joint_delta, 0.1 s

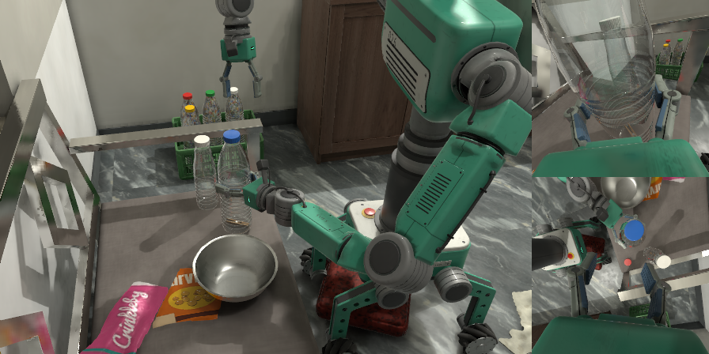R joints 141 4 27 103 -5 -38 139, 479 -77 402, -3 30 -95, 89 -42 -16, 69. L joints 36 26 103 92 124 -11 -81, 515 -33 163, 59 -79 -17, -80 -60 0, 86. Torso joints 129. Camera 557 1033 988, -10 -79 -61, -99 12 0

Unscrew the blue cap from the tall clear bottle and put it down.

R489396482440509477594500 L499500501499498501500498
